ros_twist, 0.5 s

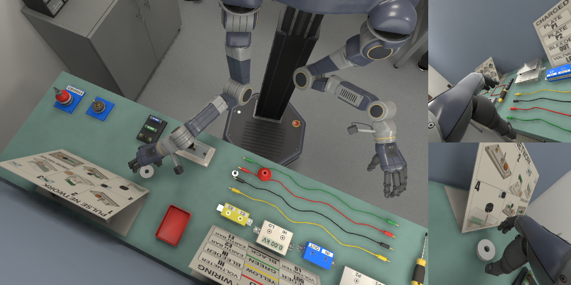R 531 -461 61, 12 -23 -97, 46 -85 26, 79, tips 15 0 125, 24 93 125, 7 94 126, -10 40 66, -21 39 59. L 432 351 191, 46 19 -87, -80 -32 -50, 96, tips 15 12 123, 21 -106 124, 4 -106 125, -13 -107 122, -28 -104 102. Base. Camera 768 -118 1181, -33 -9 -94, -23 97 -2

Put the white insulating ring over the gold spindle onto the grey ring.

right_twist: {linear: {x: 0.008, y: -0.016, z: -0.076}, angular: {x: 0.40, y: 0.21, z: 0.01}}
right_gripper: {position: 0.079}
right_thumb: {thumb_x: 0.000, thumb_y: 0.000, thumb_z: 0.000}
right_index: {index_x: 0.000, index_y: 0.000, index_z: 0.000}
right_middle: {middle_x: 0.000, middle_y: 0.000, middle_z: 0.000}
right_ring: {ring_x: 0.000, ring_y: 0.000, ring_z: 0.000}
right_little: {little_x: 0.000, little_y: 0.000, little_z: 0.000}
left_twist: {linear: {x: -0.001, y: 0.000, z: 0.000}, angular: {x: 0.00, y: 0.00, z: 0.00}}
left_gripper: {position: 0.096}
left_thumb: {thumb_x: 0.000, thumb_y: 0.000, thumb_z: 0.000}
left_index: {index_x: 0.000, index_y: 0.000, index_z: 0.000}
left_middle: {middle_x: 0.000, middle_y: 0.000, middle_z: 0.000}
left_ring: {ring_x: 0.000, ring_y: 0.000, ring_z: 0.000}
left_little: {little_x: 0.000, little_y: 0.000, little_z: 0.000}
cmd_vel: {linear: {x: 0.000, y: 0.000}, angular: {z: 0.000}}
